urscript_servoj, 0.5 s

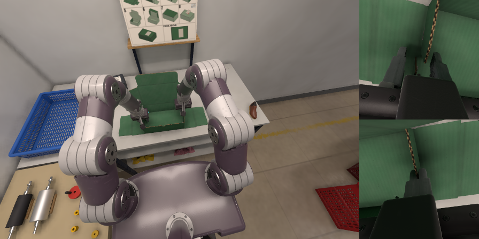R joints -8 33 27 88 -2 26 10, 500 -130 61, 12 0 -99, -2 -100 -1, 2. L joints -10 34 26 96 -13 10 21, 500 123 42, 26 -1 -97, -2 -100 0, 42. Torso joints 687. Base. Head -11 57. Camera 11 -13 749, 53 -11 -84, -20 -98 0
servoj([-0.1389, 0.5790, 0.4637, 1.5303, -0.0266, 0.4515, 0.1805]) # right
rq_move(250) # right
servoj([-0.1674, 0.5989, 0.4451, 1.6764, -0.2248, 0.1671, 0.3655]) # left
rq_move(142) # left
set_torso([0.687])
set_base([0.000, 0.000, 0.0000])
set_head([-0.1994, 0.9990])

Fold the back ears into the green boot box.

servoj([-0.1366, 0.5921, 0.4618, 1.5211, -0.0217, 0.4615, 0.1792]) # right
rq_move(255) # right
servoj([-0.1708, 0.6308, 0.4904, 1.6252, -0.3101, 0.1379, 0.4480]) # left
rq_move(237) # left
set_base([0.000, 0.000, -0.0001])
